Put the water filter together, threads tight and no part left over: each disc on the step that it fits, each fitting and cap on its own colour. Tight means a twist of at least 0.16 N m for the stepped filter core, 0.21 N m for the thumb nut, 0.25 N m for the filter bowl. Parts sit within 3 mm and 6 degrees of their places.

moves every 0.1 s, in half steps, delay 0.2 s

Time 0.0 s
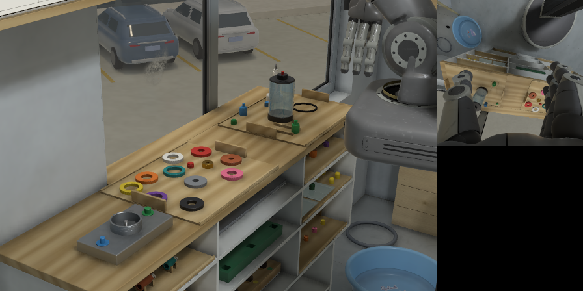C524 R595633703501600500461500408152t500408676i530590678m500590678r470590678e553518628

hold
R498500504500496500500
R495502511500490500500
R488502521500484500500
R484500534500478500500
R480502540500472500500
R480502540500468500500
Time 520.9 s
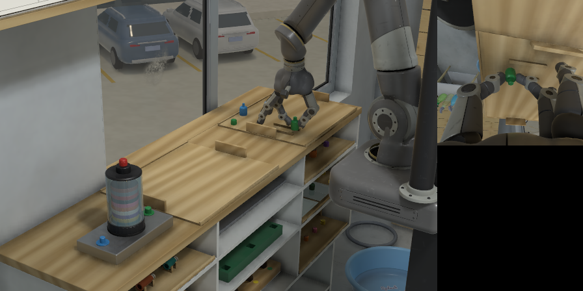C524 R556691744508598518410500544018t500479676i530598675m500521678r470597676e591560666

R486452481500490500500
R479466470498484500500
R469480457498478500500
R460492448500472500500
R459496442500468500500
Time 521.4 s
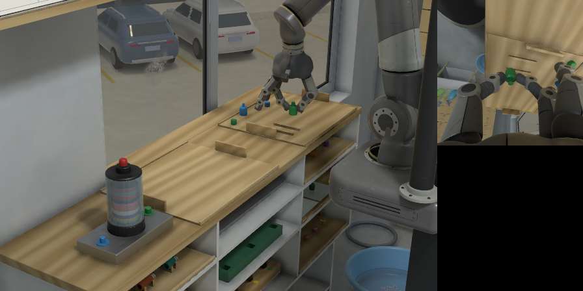C524 R552679738506598518406500535018t500479676i530597676m500521678r470595676e597557658

R461496436500468498500
R460496434500466500500
R458496432498466500500
R456494434498468500500
R453498439498468500500
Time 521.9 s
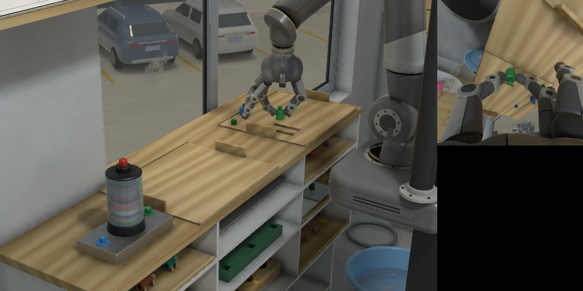C524 R542677723502598520400500507018t500479676i530597676m500521678r470595676e602557652

R453498439498466500500
R455498441498466500500
R457496440498466500500
R459498442500466502500
R460498444500464502500
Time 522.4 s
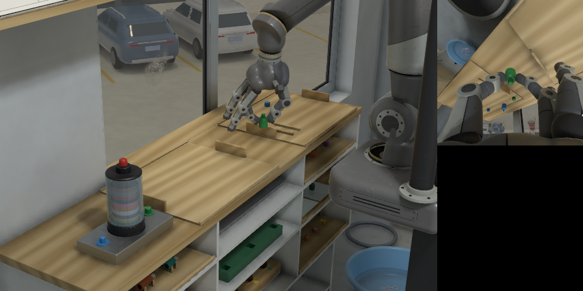C524 R528676703495598519404501472018t500479676i530597676m500521678r470595676e604556648

R462498446498464500500
R462500448498466500500
R464502452498466500500
R467502453500464500500
R466502451500464502500
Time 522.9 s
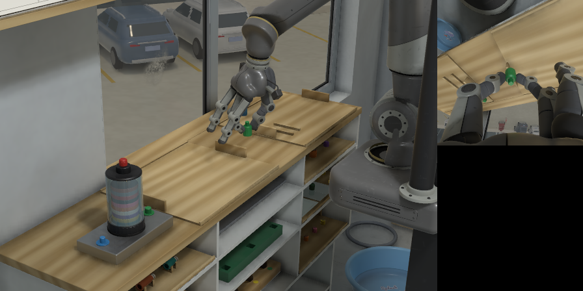C524 R519676689490598516417500444018t500479676i530597676m500521678r470595676e604556648

R466500447498464502500
R466498447498464500500
R464498450498464500500
R464502450498464500500
R464504450500464500500
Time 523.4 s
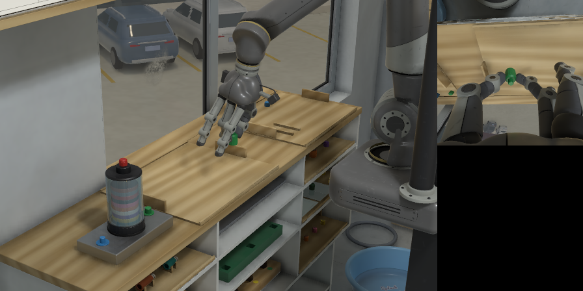C524 R509676674485598511442500419018t500479676i530597676m500521678r470595676e601556648

R460502450500464502500
R460502452498464502500
R462502452498464500500
R464502452500464500500
R464504452500464500500
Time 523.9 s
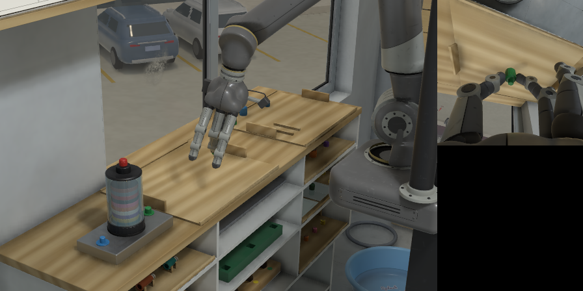C524 R498677659482598504477500403018t500479676i530597676m500521678r470595676e593557649

R464504450498464502500
R464502450498464502500
R466502451498464500500
R466504451500466500500
R462506452500466500500
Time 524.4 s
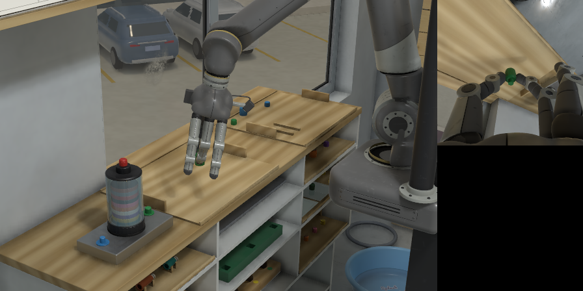C524 R489678646481598498509500400018t500479676i530597676m500521678r470595676e586559650

R462506450498468502500
R462508450498472502500
R462508452500474500500
R461510454500474500500
R465510456498476502500
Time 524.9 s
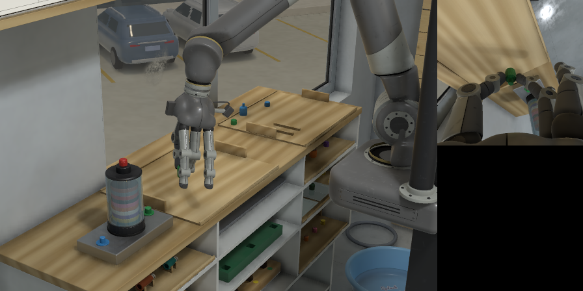C524 R480679632483598492540500408018t500479676i530597676m500521678r470595676e575562651

R467508457498478502500
R469506455500478500500
R469506455500480500500
R471508459498484502500
R478508464498490502500
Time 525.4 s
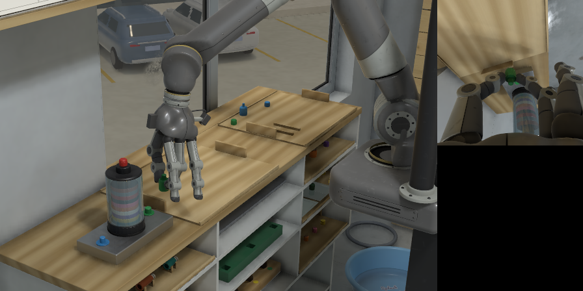C524 R470682619485598489560500420018t500479676i530597676m500521678r470595676e563567651

R483510472
R485508475500498500500
R488504481
R492502487
R495502491
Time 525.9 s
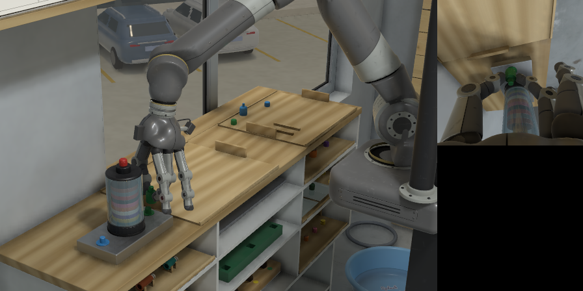C524 R464684610486598487567500426018t500479676i530597676m500521678r470595676e555572649

R497502494
hold
Rt500512496m500477491r500499500
hold
hold
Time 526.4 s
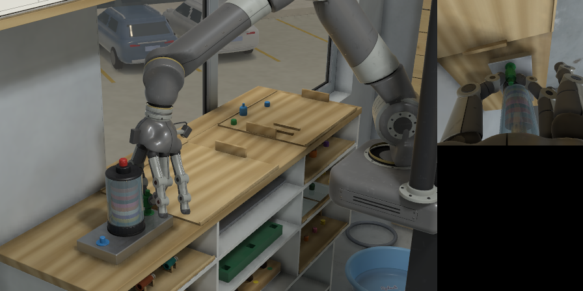C524 R463685607486598487567500426018t500479676i530597676m500521678r470595676e553573648

hold
R500500500498500498500
R498502500
R498502502498500496500
R500502502
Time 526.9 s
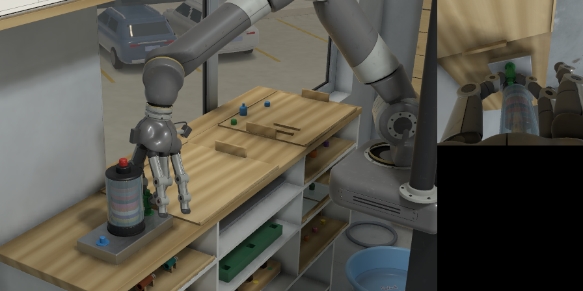C524 R462685607487598486567498426018t500479676i530597676m500520678r470594676e553573649

R500502500498500500500
R500504498498500500500
R500504500
hold
R500502500
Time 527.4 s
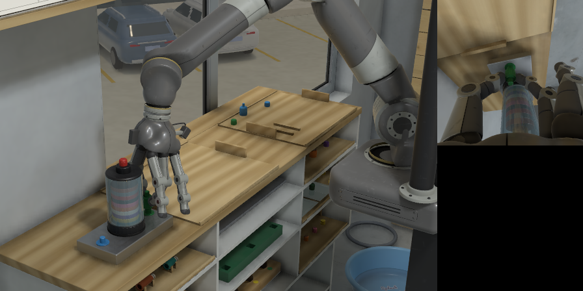C524 R462686607488598484567496426018t500479676i530597676m500520678r470594676e552574650

R500502500
R500502500
R500502500
R502504500
hold
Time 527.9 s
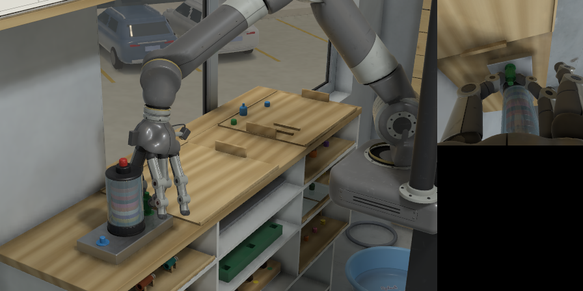C524 R462687607488598484567496426018t500479676i530597676m500520678r470594676e552574650

R500502500
R500502500
R500504500
hold
R500504500
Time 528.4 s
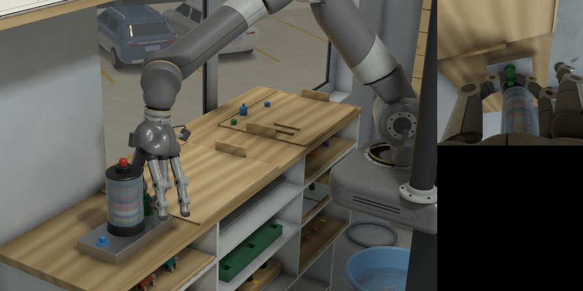C524 R462688607488598484567496426018t500479676i530597676m500520678r470594676e551574650

hold
R500502500
R500502500
R498504500
R498504500
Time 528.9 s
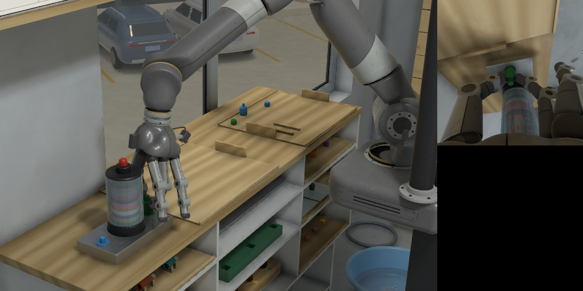C524 R462688607488598484567496426018t500479676i530597676m500520678r470594676e551575650

R500504498
R500504498
R500504500
R500500500
hold
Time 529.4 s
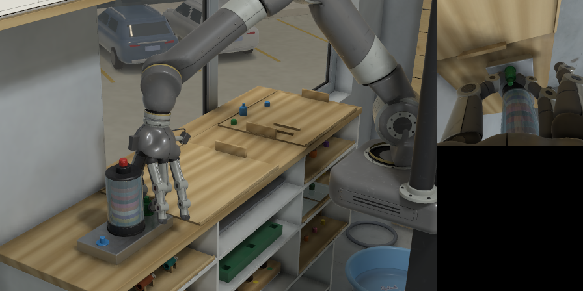C524 R462689607488598485567496426018t500479676i530597676m500520678r470594676e550575650

hold
hold
hold
hold
hold
R498498500
hold
hold
R498496498
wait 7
R500500500
hold
hold
hold
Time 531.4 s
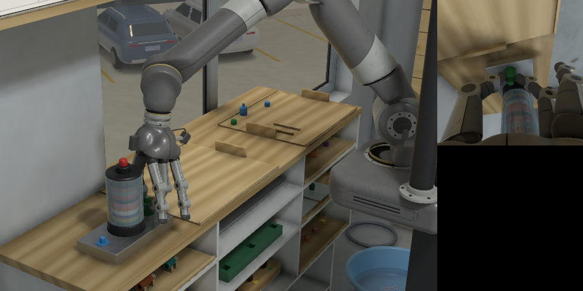C524 R462689607488598485567496426018t500479676i530597676m500520678r470594676e551575650

R500500500
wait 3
Rt500509497m500484494
Rt500503499m500495498
Rt500499500m500501500
Rt500498500m500502500
Rt500496500m500503500
Rt500495500i500502499m500504500r500502499
Rt500492500i500514492m500507500r500515492
Ri500520487m500505500r500520489
Rt500496500i500520487r500520488
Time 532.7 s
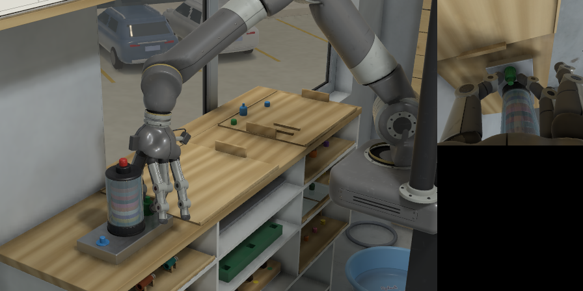C524 R462689607488598484567496426027t500474676i530598675m500525678r470595676e551575650

Ri500514490r500516489
Ri500509493r500511491
Rr500507494
Ri500503497r500503497
Rr500505496
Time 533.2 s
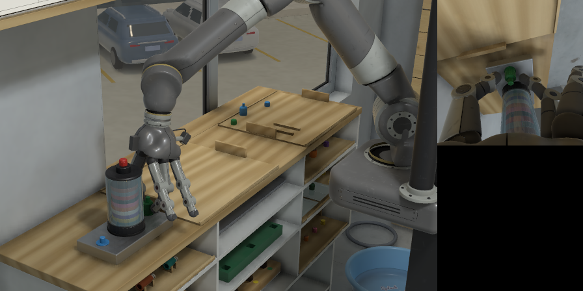C524 R462689607488598484567496426036t500469676i530623659m500529678r470620661e551575650

hold
R500496500i500504497
R502488502r500501499
R505478506i500503497
R514472515502500502500
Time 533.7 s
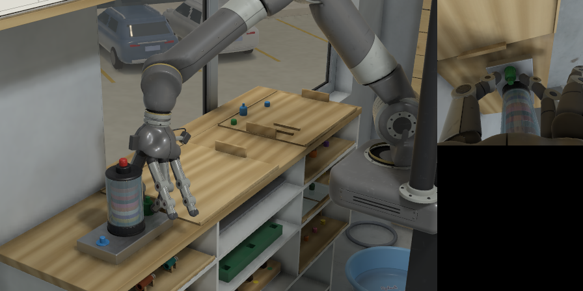C524 R462688607488598484567496426036t500469676i530624658m500529678r470625657e551574650

R523472524
R534472532
R543474541500504500500
R546478553502508500500
R545482563502514500500
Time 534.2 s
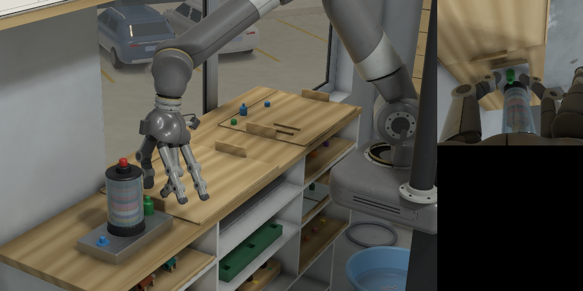C524 R469681614487598485567498425036t500469676i530625657m500529678r470624657e559570651

R539488578502524500500
R534492591502530500500
R531496593500534500500
R529498597500536500500
R529500599502536498500
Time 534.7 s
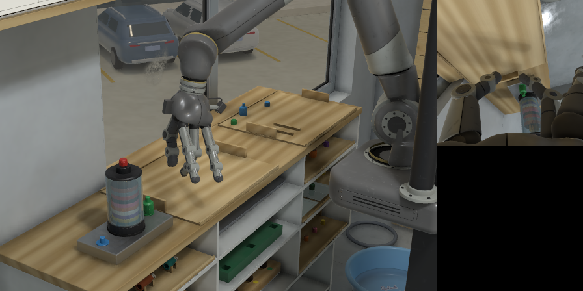C524 R480678637482598490546499411036t500469676i530625657m500529678r470624657e577562654

R531500599502536498500
R533502597502536500500
R533502595502536500500
R535504595500536498500
R535504597500536498500
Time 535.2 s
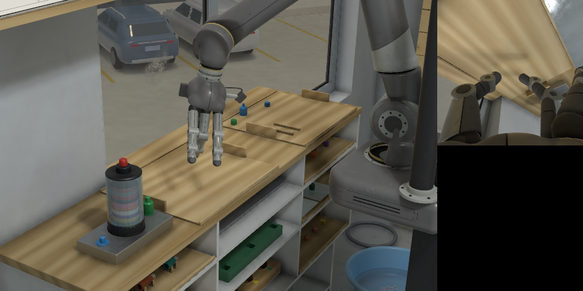C524 R487678662481598497516500401036t500469676i530625657m500529678r470624657e584560655

R531502595502536500500
R525500594502536500500
R523500596502534500500
R525500598502532500500
R527502596500528500500
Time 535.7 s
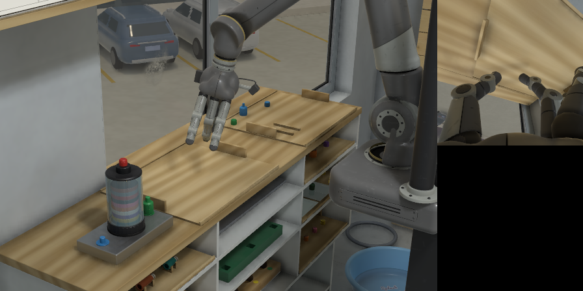C524 R495678689481598503481499402036t500469676i530625657m500529678r470624657e587559657

R525506594500526500500
R525508596502526500500
R527508596502524500500
R525510594502522500500
R522514592502524500500
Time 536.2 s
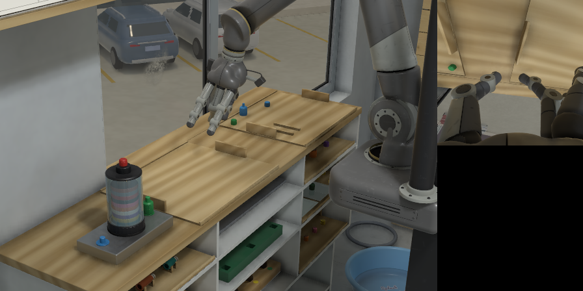C524 R502680716482598508456499410036t500469676i530625657m500529678r470624657e585561664

R520512592500524500500
R522508592500522500500
R522508588502522500500
R517508579502520500500
R513514565502514500500e479518527
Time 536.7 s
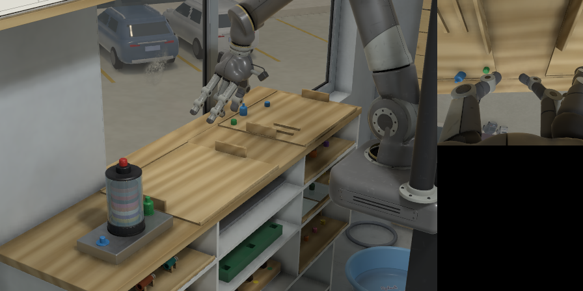C524 R508683742485598511437499422036t500469676i530625657m500529678r470624657e579565674

R514520551502510500500
R508522535
R507522523
R506522515
R503516510
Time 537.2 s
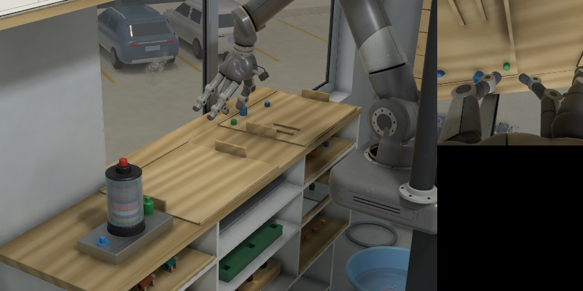C524 R511688757487598513429500429036t500469676i530625657m500529678r470624657e574570682

R501510506
R498508504
hold
R500500500
hold
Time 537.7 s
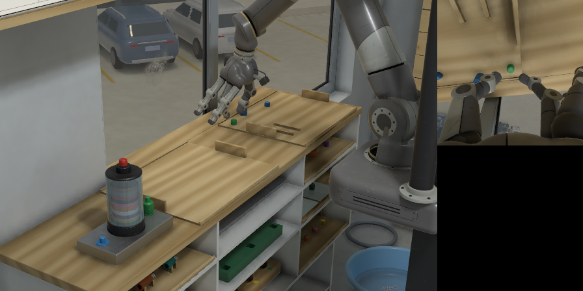C524 R511692759487598514429500429036t500469676i530625657m500529678r470624657e573571685

hold
Rt500502500m500499500
R500502498t500503499m500497499
Rt500507498i500496503m500490497r500497502
R500504498t500503499i500500501m500497499r500499500
R502508498t500507499i500496503m500491498r500497503
R502510498t500499501i500502498m500503502r500503498
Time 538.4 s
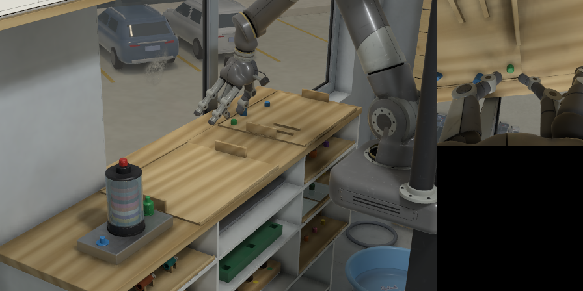C524 R511692759486598514430500429030t500472676i530624657m500526677r470624658e573571685

R502510496t500503499i500499501m500495499r500499501
R500508496t500498501i500503498m500503502r500502498
R500508498m500502501r500501499
R500510500
R500508500
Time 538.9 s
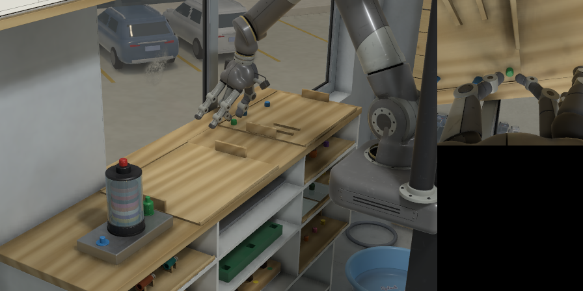C524 R511694758486598514430500429023t500475675i530624658m500522677r470623658e572572686

R500506500
hold
R500502502
R500502502
R500504500
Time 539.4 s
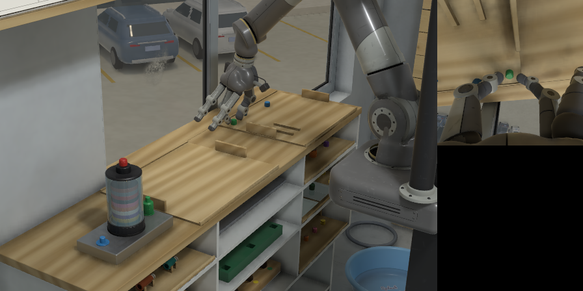C524 R511696758487598514430500429026t500474676i530625657m500524678r470625657e572572686

hold
R500502498
R500502500
R500502500
R500502500
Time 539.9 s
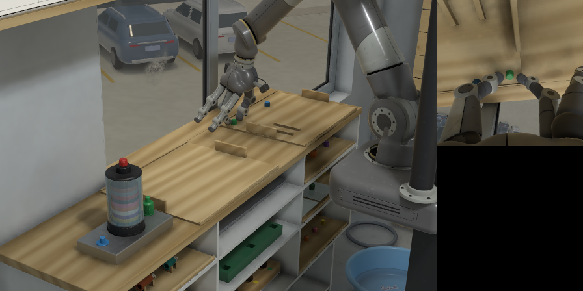C524 R511697758487598514429500429026t500474676i530625657m500524678r470625657e572573687

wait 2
Rt500501500m500499500
Rt500505500m500495500
hold
Rt500505500m500495500
Rt500505500m500495500
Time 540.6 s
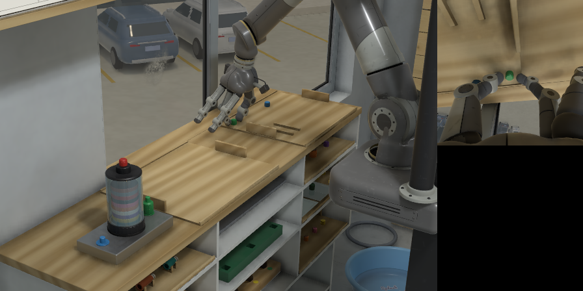C524 R511697758486598514430500429024t500475676i530625657m500523678r470625657e571573687

Rt500505500m500495500
Rt500501499m500498499
Rt500503498i500498501m500494497r500497502
Rt500506497i500494505m500489495r500493506
Rt500507497i500493506m500488495r500493506
